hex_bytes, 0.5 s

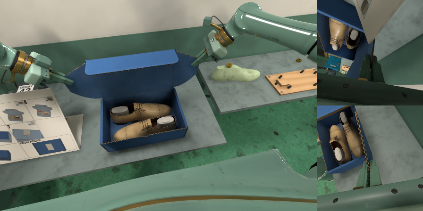R 148 407 470, -59 81 -2, 1 3 100, 3. L -335 407 372, 55 80 22, -41 3 91, 3. Base. Head -12 57. Camera 669, 0 84 54, 100 0 0

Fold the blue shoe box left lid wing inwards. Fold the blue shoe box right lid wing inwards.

8176CC81E5BB810AD8F767E16D78135D180151CF69800800800800800
